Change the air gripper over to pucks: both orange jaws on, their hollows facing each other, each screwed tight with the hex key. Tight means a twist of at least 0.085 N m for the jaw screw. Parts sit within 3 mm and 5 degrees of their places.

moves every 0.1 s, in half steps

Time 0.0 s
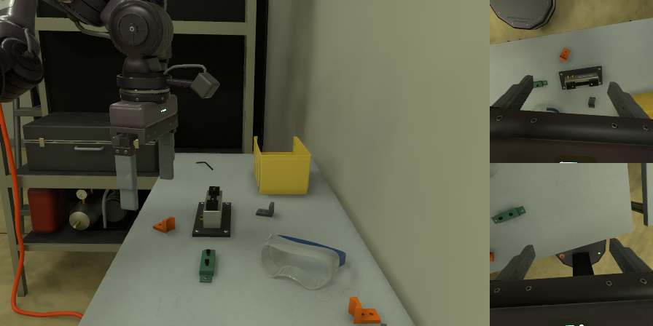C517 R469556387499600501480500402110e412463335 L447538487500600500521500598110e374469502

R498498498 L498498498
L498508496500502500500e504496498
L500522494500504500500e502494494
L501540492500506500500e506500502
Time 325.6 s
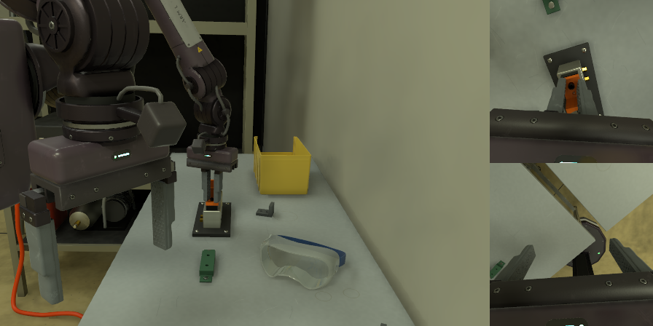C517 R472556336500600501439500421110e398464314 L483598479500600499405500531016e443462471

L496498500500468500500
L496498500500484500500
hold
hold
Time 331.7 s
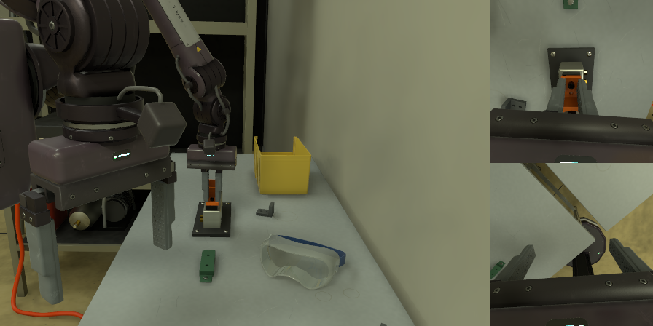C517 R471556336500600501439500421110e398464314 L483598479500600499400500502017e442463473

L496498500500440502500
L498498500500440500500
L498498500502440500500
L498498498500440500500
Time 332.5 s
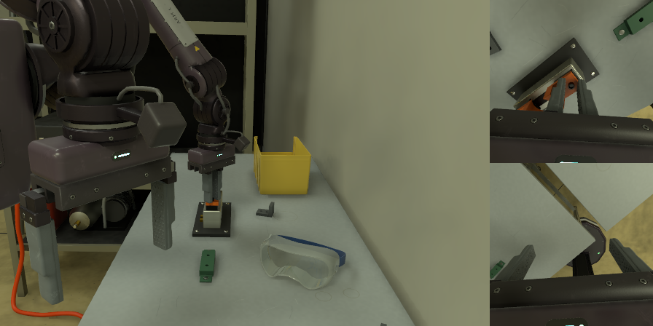C517 R472556336500600501439500421110e398464314 L483598479501600499439500421017e437466479

L498498500502440500500
L498498500500442500500
L496500500500442500500
L496500500500440500500
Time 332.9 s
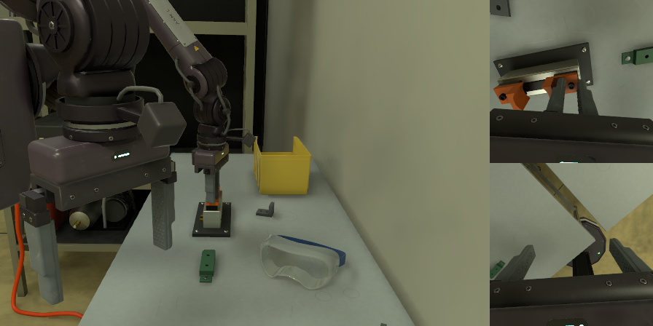C517 R472556336500600501439500421110e398464314 L483598479500600500481500402017e435468481

L498498498500450500500
L496498500500474500500
hold
hold
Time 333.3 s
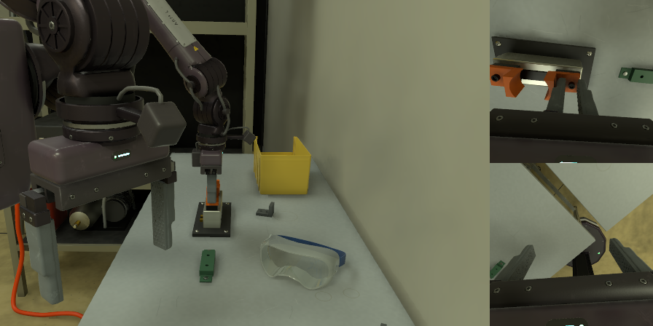C517 R472556336500600501439500421110e398464314 L483598480500600500504500400017e434469482

hold
L498498498
hold
L498498500
hold
hold
L498498500500500500497
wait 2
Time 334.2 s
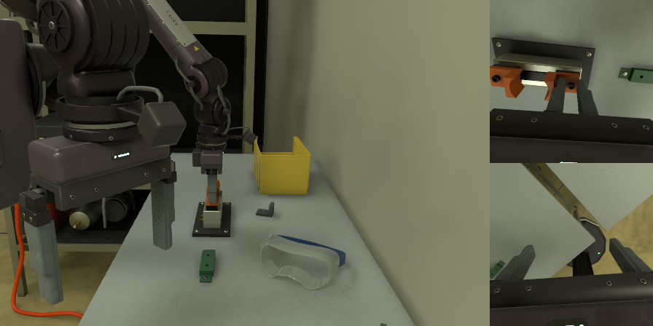C517 R472556336500600501439500421110e398464314 L483598480500600500504500400017e434469482

hold
hold
L496498498500500498497
hold
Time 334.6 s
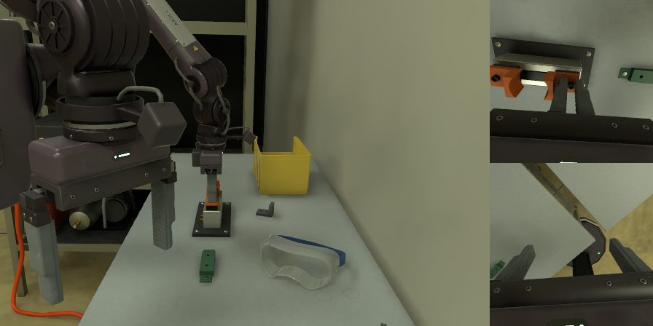C517 R472556336500600501439500421110e398464314 L483598479501600500504500400011e433469482

L498498500500500500497
hold
hold
hold
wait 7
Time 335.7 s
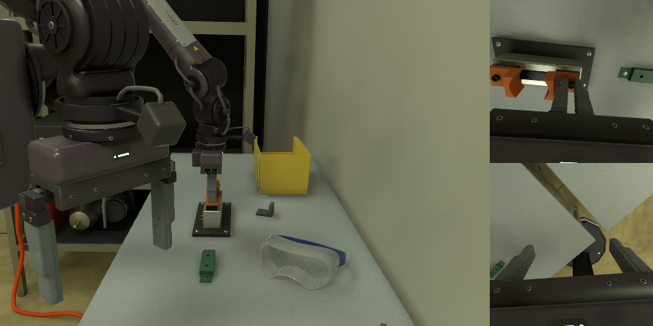C517 R471556336500600501439500421110e398464315 L483598479500600500504500400009e434469482

hold
hold
hold
L496498500
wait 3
L498498500500524500500
L498498500500554500500
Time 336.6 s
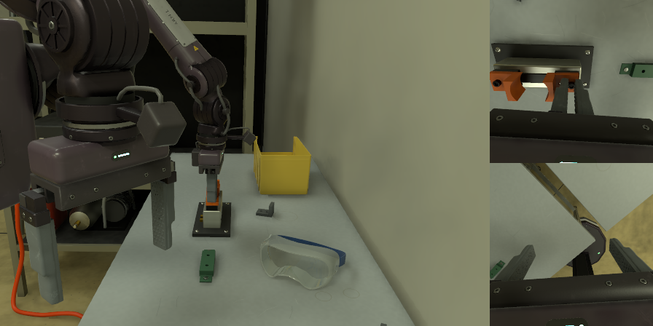C517 R471556336500600501439500421110e398464314 L483598479500600500490500400009e434469482

L498498500500570500500
L498498500500572498500
L498498500500572498500
L498498500500572500500
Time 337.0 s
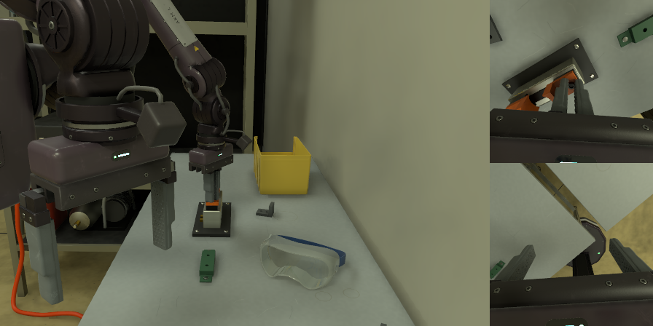C517 R471556336500600501439500421110e398464314 L483598479501600499445500416009e437466478

L498498500500572500500
L498498500500572500500
L498498500500572500500
L498498500500572500500
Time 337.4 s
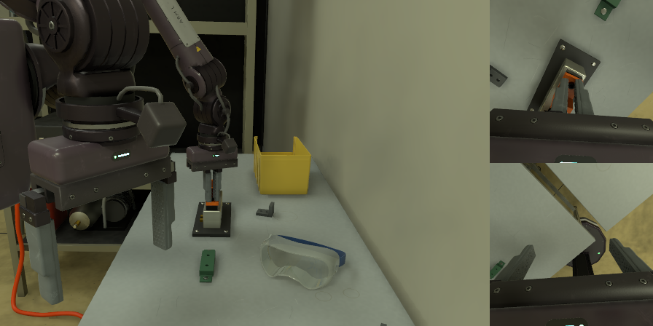C517 R472556336500600501439500421110e398464315 L483598479500600499406500465009e441464475

L498498500500572500500
L498498500500572498500
L498498500500572498500
L498498500500572500500
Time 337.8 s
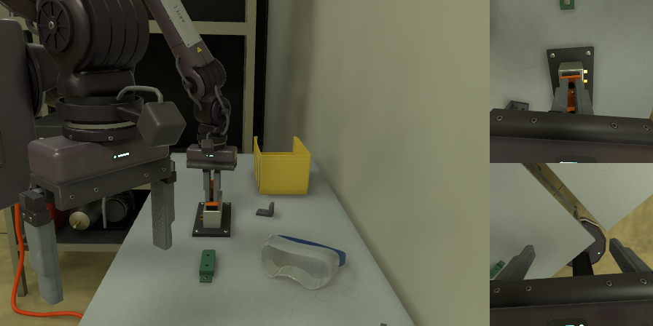C517 R471556336500600501439500421110e398464315 L483598479500600499401500513009e444462471

L498498500500570500500
L498498500500546500500
L498498500500518500500
hold
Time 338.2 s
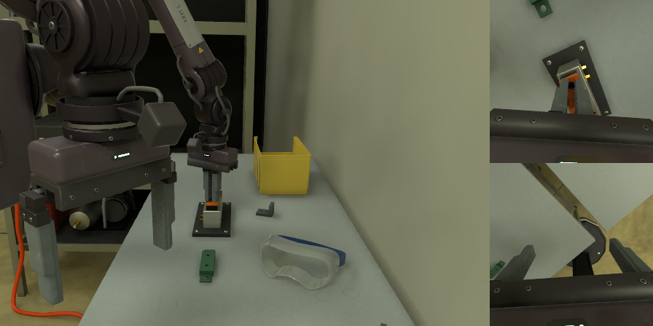C517 R472556336500600501439500421110e398464315 L482598479499600499412500547009e447461468

hold
L498498500500500500507
hold
hold
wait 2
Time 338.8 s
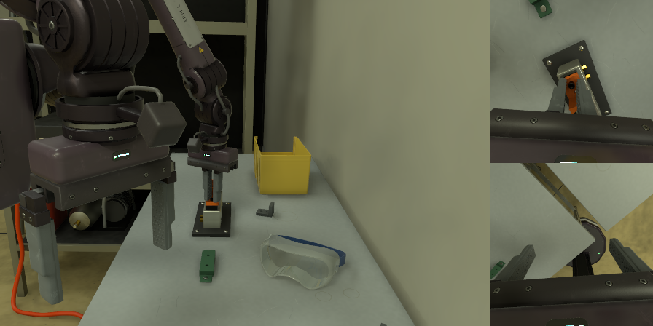C517 R472556336500600501439500421110e398464315 L483598479499600499412500547016e447461468

hold
hold
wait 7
L496498500500490500500
L496498498500466500500
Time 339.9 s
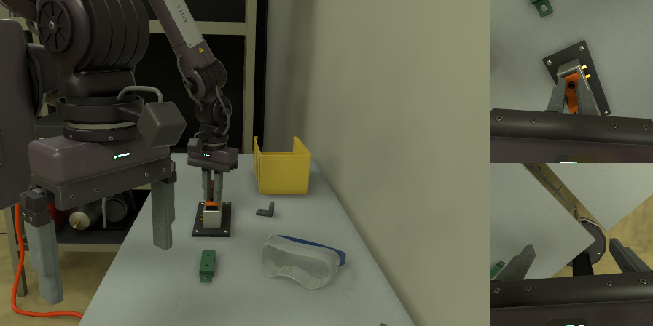C517 R472556336500600501439500421110e398463314 L483598479499600499410500544016e447461468

L496498498500448500500
L496500500500442500500
L498500500500440498500
L500498500502440500500
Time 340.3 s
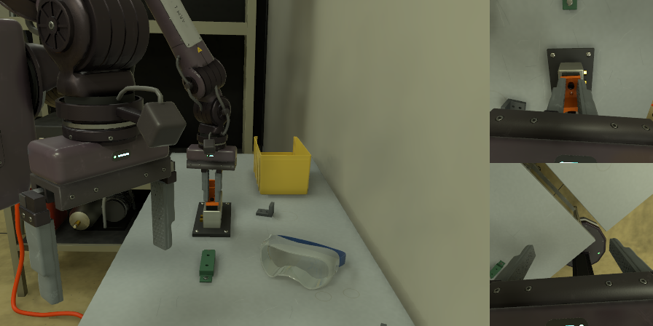C517 R471556336500600501439500421110e398463314 L482598479500600498400500502016e444462471

L500498500500440500500
L498498500500440500500
L496498500500440500500
L496498498500450500500
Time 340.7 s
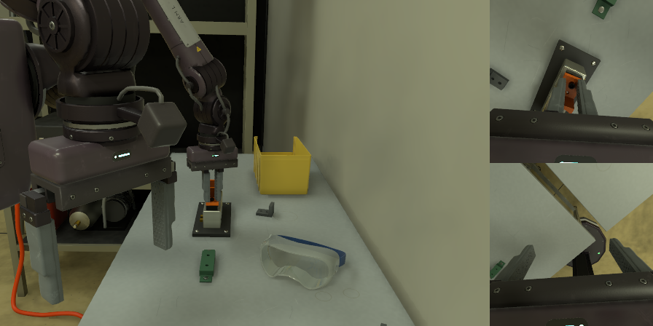C517 R472556336500600501439500421110e398464314 L483598479500600499410500457016e441464474

L496498498502474500500
hold
L498498500500500500500
hold
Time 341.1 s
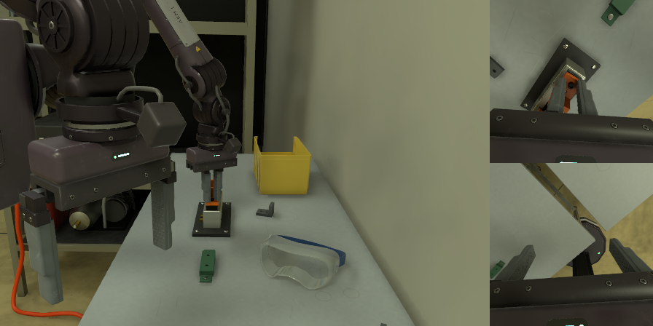C517 R472556336500600501439500421110e398464314 L483598479500600499415500447016e440464475

hold
L498498498
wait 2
L498500500500500498497
hold
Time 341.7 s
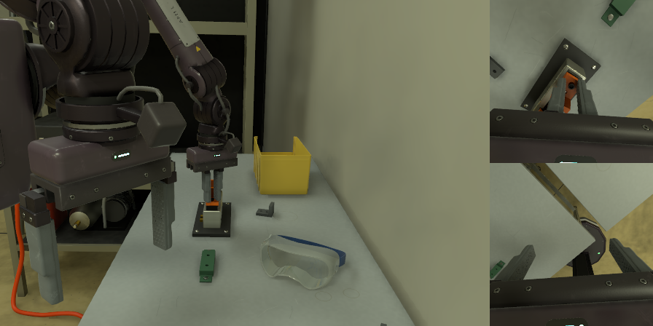C517 R472556336500600501439500421110e398464314 L483598479500600499415500447016e440464475

hold
L498498500500500500497
hold
L498498500500500500497
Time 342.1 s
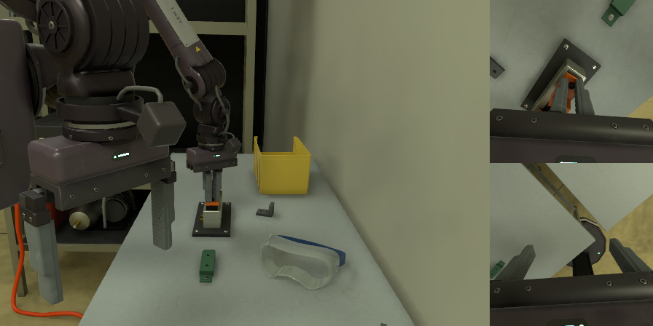C517 R471556336500600501439500421110e398464314 L483598479501600499415500447010e440464475

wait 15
L496498498
hold
hold
L498498498500502500500
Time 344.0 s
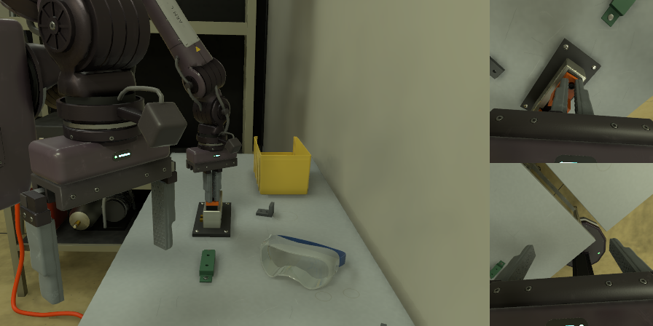C517 R472556336500600501439500421110e398464315 L483598479501600499415500447009e440464475

L496498500500520500500
L496498500500544500500
L496498500500558500500
L496498500500560500500
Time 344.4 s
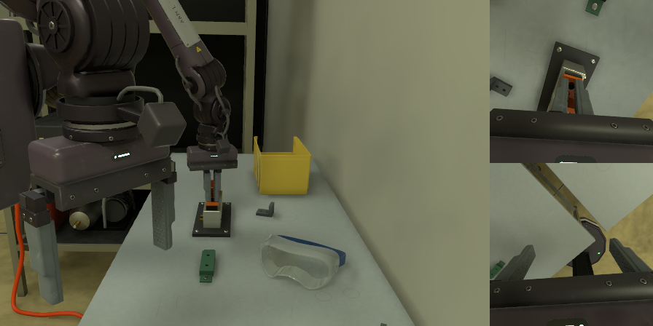C517 R472556336500600501439500421110e398464314 L483598479500600499402500479009e442463473

L496498498500560500500
L496498500500560500500
L496498500500560500500
L496498500500560500500
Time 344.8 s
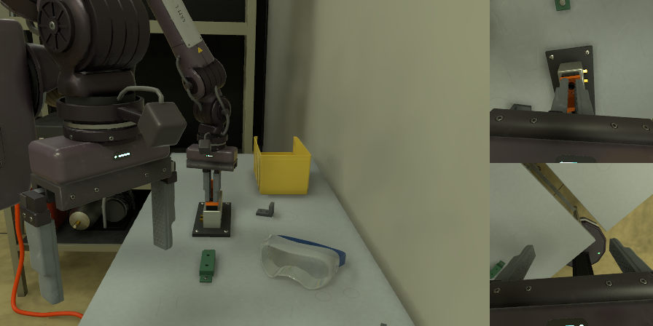C517 R472556336500600501439500421110e398463314 L483598479500600499403500525009e445461469

L498498500500558500500
L498498500500538500500
L498498500500516500500
hold
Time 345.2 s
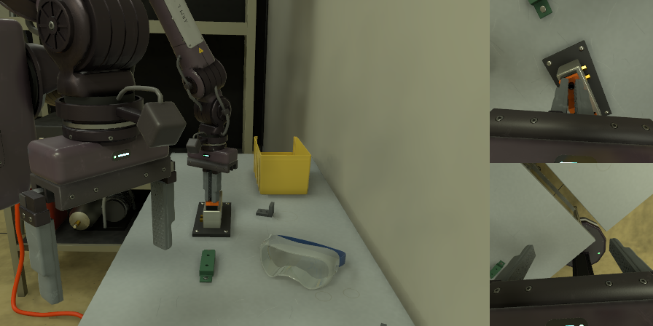C517 R471556336500600501439500421110e398463314 L482598479499600499412500547009e448461467

hold
L498498500500500500508
hold
hold
hold
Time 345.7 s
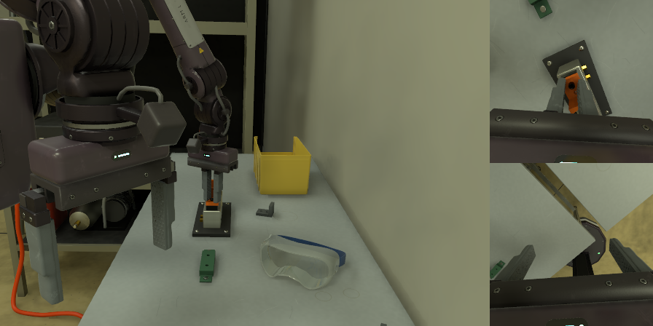C517 R472556336500600501439500421110e398463314 L483598479499600499412500547017e448461467

hold
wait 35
L498498500500516500500e493506512
L498500498500528500500
L498502498500518500500e512502497
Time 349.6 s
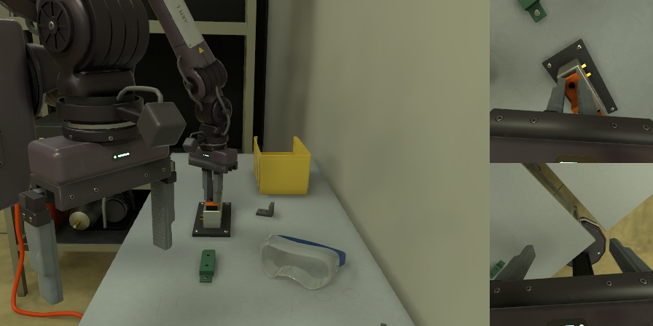C517 R471556336500600501439500421110e398464314 L483598479499600499418500558017e447461468

L498502500500506500500
hold
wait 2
L498500500500500500497
hold
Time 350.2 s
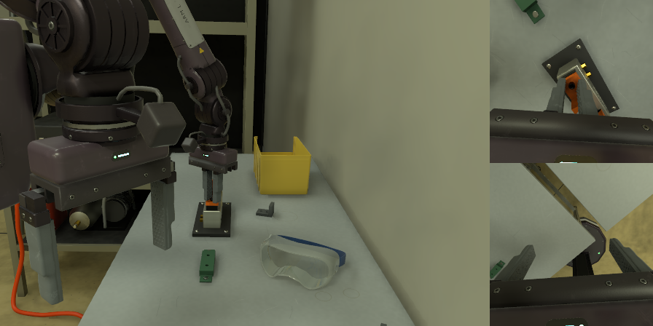C517 R471556336500600501439500421110e398464315 L483598479499600499419500559017e448461468

hold
L498500498500498500497
L498500498500498500497
hold
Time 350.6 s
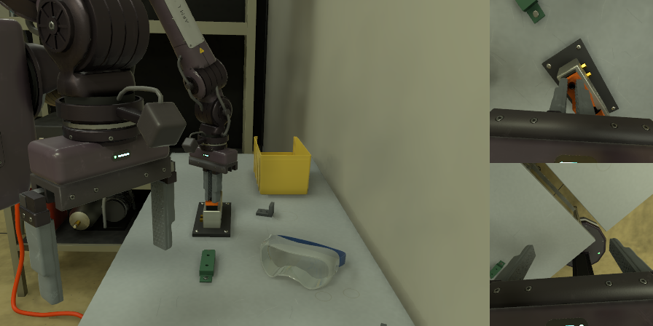C517 R471556336500600501439500421110e398464315 L483598479499600499419499558011e448461468

L498500498500500500497
hold
L500500498
hold
L500500498500500498497
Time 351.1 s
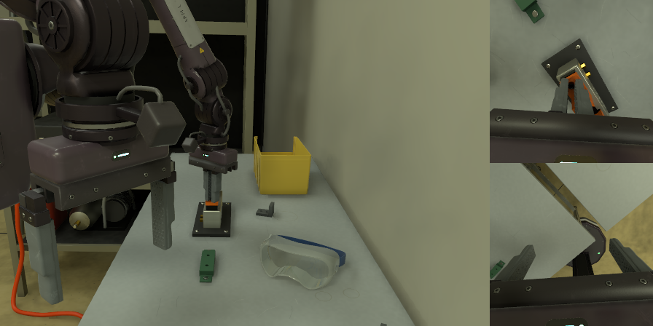C517 R471556336500600501439500421110e398464315 L482598479499600500419499558009e448461467

hold
hold
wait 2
L500502498498502500500
hold
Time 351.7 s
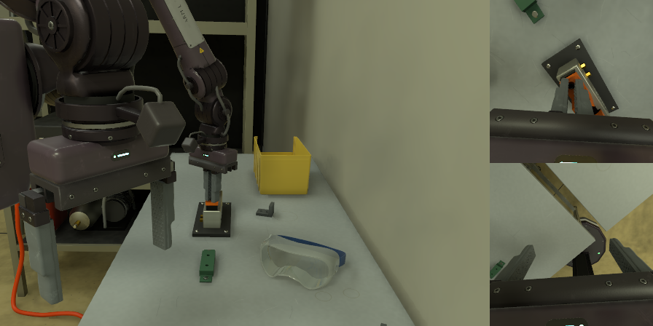C517 R471556336500600501439500421110e398464315 L482598479498600499419499559008e448461467

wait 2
L502502498500502498500
hold
L502504498
hold
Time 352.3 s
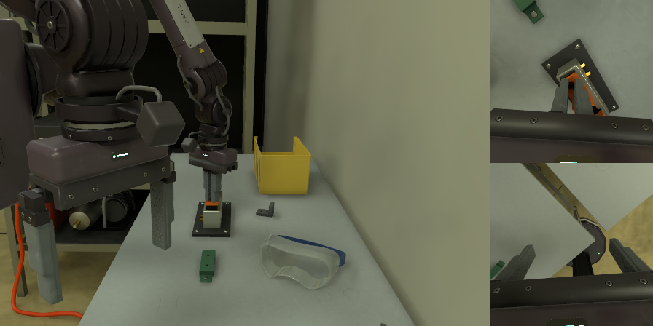C517 R471556336500600501439500421110e398464315 L482598479499600500420499560008e448461467

hold
hold
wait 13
L498498500500500500500
hold
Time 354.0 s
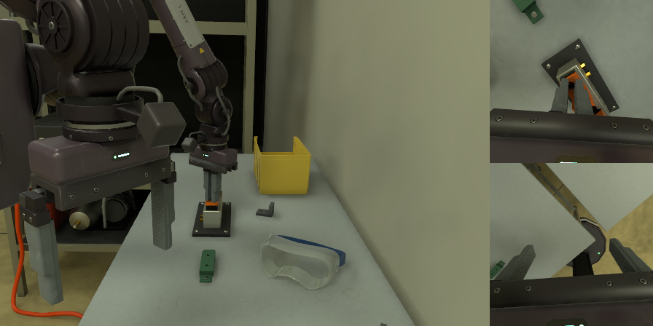C517 R472556336500600501439500421110e398464315 L482598479498600499420499560008e448461467

hold
hold
hold
L498498500500500498508
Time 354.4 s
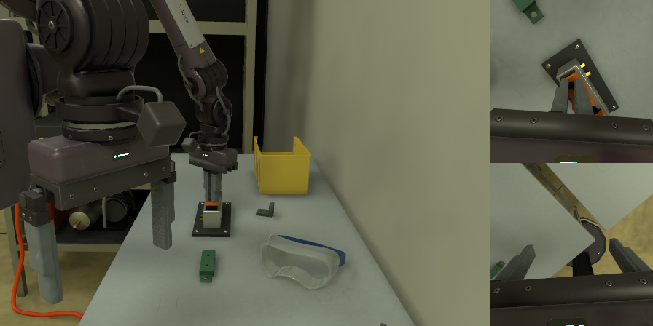C517 R471556336500600501439500421110e398464315 L482598479498600499420499560008e448461467

hold
L498498500500500500500
hold
hold
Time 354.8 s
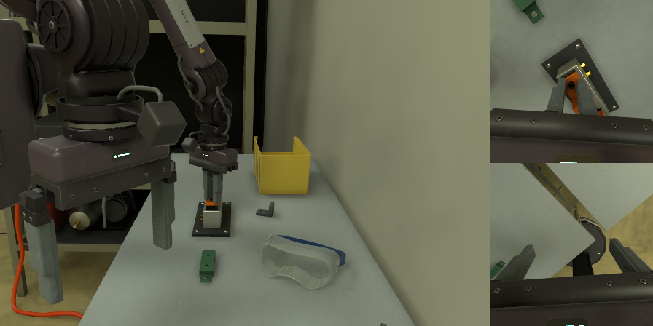C517 R472556336500600501439500421110e398463315 L483598479498600499420499560016e448461467

hold
hold
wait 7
L498500500500456500500
L498500500502412500500
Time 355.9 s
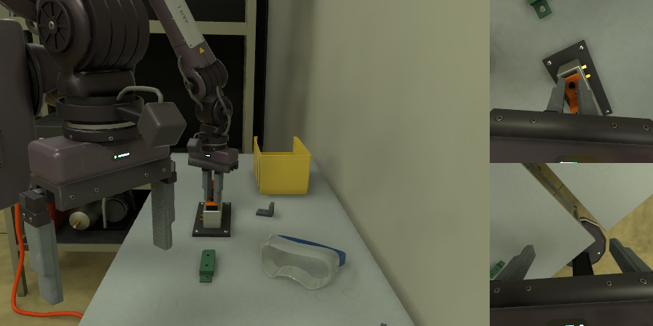C517 R472556336500600501439500421110e398463314 L483598479499600499408499539017e447461468

L498500500502400500500
L498498498502398500500
L498498500502398500500
L498500500502398500500e480518529
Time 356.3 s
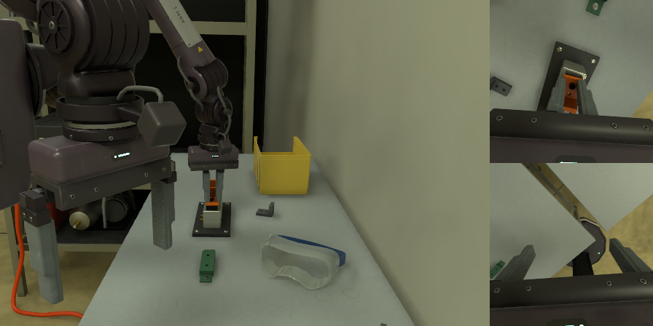C517 R472556336500600501439500421110e398464315 L483598479499600500407499463016e442463473

L498498502500398500500
L496498502500398500500
L496498500502398502500
L498498498502398502500
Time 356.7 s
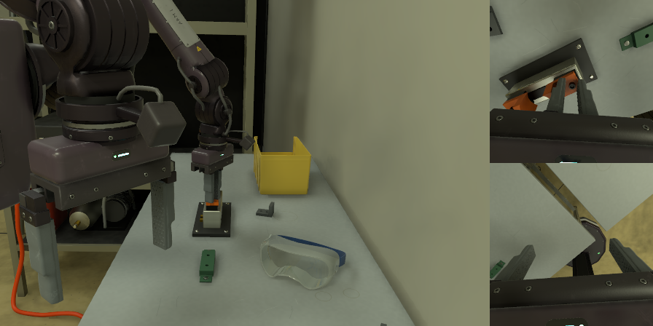C517 R471556336500600501439500421110e398464314 L483598479498600500461499408016e438467479

L498498498502398500500
L496500500502400500500
L496500500502400500500
L498498500502398500500
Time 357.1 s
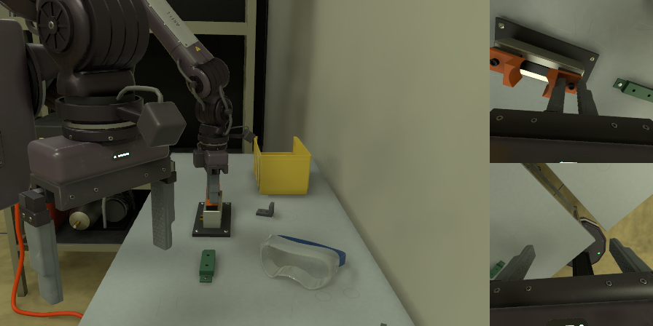C517 R471556336500600501439500421110e398464314 L484598480499600500537500407016e434471483

L498498498500398500500
L498498500500406500500e485524521
L496498500502442500500
L496498498502480500500
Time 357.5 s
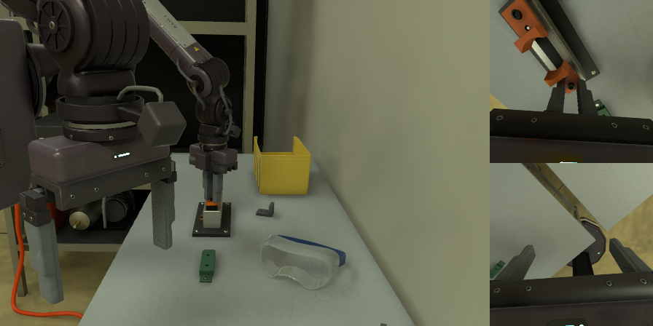C517 R472556336500600501439500421110e398464314 L483598480499600500580501439016e430474487

L498498498
hold
L498498500500502500497
hold
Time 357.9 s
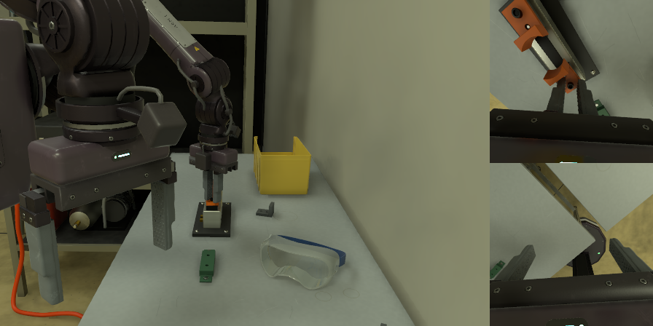C517 R472556336500600501439500421110e398464314 L484598480499600500580501440016e431474487

hold
hold
L496498500500500500497
hold
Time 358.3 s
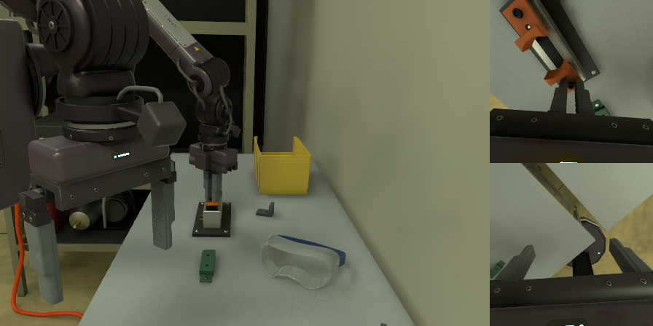C517 R471556336500600501439500421110e398464314 L483598480499600500580501440010e431474487

L498500500500500500497
hold
hold
hold
L498498498
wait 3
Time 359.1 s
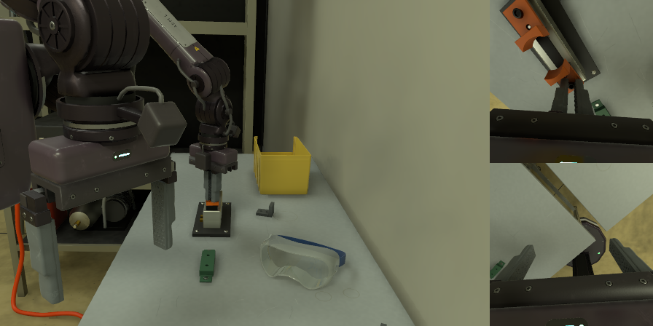C517 R472556336500600501439500421110e398464315 L483598480498600500580501440008e431474487

hold
hold
hold
L498498500
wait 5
L498498500500506498500
L498498500500518498500
